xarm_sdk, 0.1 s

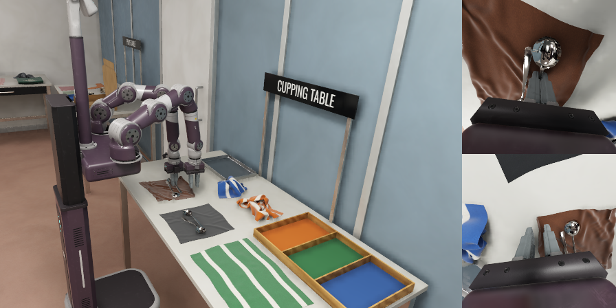R 432 -91 69, -1 0 -100, -99 14 0, 22. L 384 54 25, 0 0 -100, 100 -2 0, 5. Base. Camera -324 -1560 885, 52 78 -36, 84 -53 6
right.set_servo_cartesian([432.0, -91.2, 69.0, 179.7, -0.2, -98.2])
right.set_gripper_position(198)
left.set_servo_cartesian([384.3, 54.2, 24.8, -179.8, 0.1, 88.8])
left.set_gripper_position(47)
base.move(0.0, 0.0, 0.0)

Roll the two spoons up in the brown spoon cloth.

right.set_servo_cartesian([431.9, -91.3, 69.0, 179.7, -0.3, -98.2])
left.set_servo_cartesian([383.2, 54.9, 17.5, -179.8, 0.1, 88.9])
left.set_gripper_position(1)
base.move(0.1, 0.0, 0.0)
